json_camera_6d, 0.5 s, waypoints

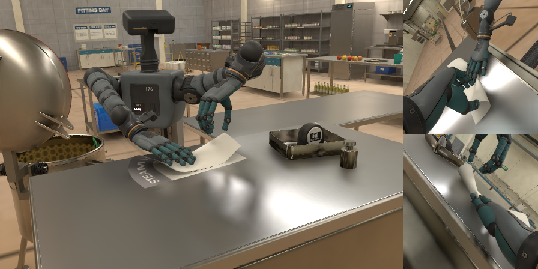R -93 107 1024, 31 95 6, 73 -19 -65, 30, tips 56 104 75, 27 143 97, 4 154 102, -17 145 97, -40 123 86. L 38 -20 989, 4 97 22, 93 -12 35, 39, tips 15 -20 124, 21 -74 125, 4 -74 125, -13 -75 122, -27 -77 109. Camera 1509, -4 -96 -28
{"right": {"position": [-0.093, 0.107, 1.024], "rotation": [0.610, -0.246, 0.753, 0.731, -0.191, -0.655], "gripper": 0.030, "thumb": [0.056, 0.104, 0.075], "index": [0.027, 0.143, 0.097], "middle": [0.004, 0.154, 0.102], "ring": [-0.017, 0.145, 0.097], "little": [-0.040, 0.123, 0.086]}, "left": {"position": [0.038, -0.020, 0.989], "rotation": [-0.367, -0.191, 0.910, 0.929, -0.117, 0.350], "gripper": 0.039, "thumb": [0.015, -0.020, 0.124], "index": [0.021, -0.074, 0.125], "middle": [0.004, -0.074, 0.125], "ring": [-0.013, -0.075, 0.122], "little": [-0.027, -0.077, 0.109]}}

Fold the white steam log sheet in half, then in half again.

{"right": {"position": [-0.093, 0.110, 1.026], "rotation": [0.609, -0.249, 0.753, 0.737, -0.175, -0.653], "gripper": 0.027, "thumb": [0.055, 0.104, 0.075], "index": [0.027, 0.143, 0.098], "middle": [0.003, 0.148, 0.108], "ring": [-0.017, 0.145, 0.097], "little": [-0.040, 0.123, 0.086]}, "left": {"position": [0.029, 0.019, 1.018], "rotation": [-0.367, -0.193, 0.910, 0.930, -0.116, 0.350], "gripper": 0.040, "thumb": [0.015, -0.020, 0.124], "index": [0.021, -0.073, 0.125], "middle": [0.004, -0.075, 0.125], "ring": [-0.013, -0.075, 0.122], "little": [-0.027, -0.077, 0.109]}}
